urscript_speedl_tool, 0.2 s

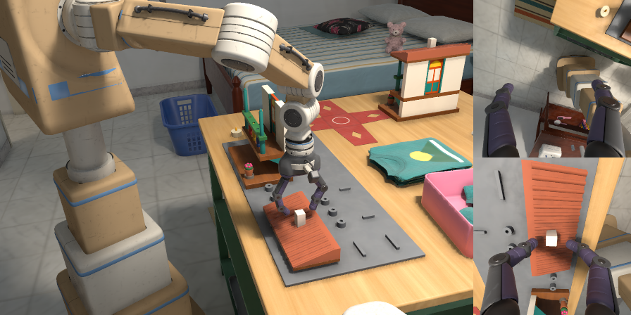R 103 587 836, 0 100 0, -98 0 -22, 46, tips 0 -32 146, 0 31 146. L -330 348 1513, 0 100 0, 58 0 -81, 126, tips 0 75 146, 0 -74 147. Base. Camera 1457, -3 47 88, 100 7 0

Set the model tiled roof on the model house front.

speedl(in_tool([-0.002, -0.001, 0.024, 0.00, 0.00, 0.00]), a=5) # right
rq_move(161) # right
set_thumb([0.000, 0.000, 0.000]) # right
set_index([0.000, 0.000, 0.000]) # right
speedl(in_tool([0.000, 0.000, 0.000, 0.00, 0.00, 0.00]), a=5) # left
rq_move(0) # left
set_thumb([0.000, 0.000, 0.000]) # left
set_index([0.000, 0.000, 0.000]) # left
set_base([0.000, 0.000, 0.00])
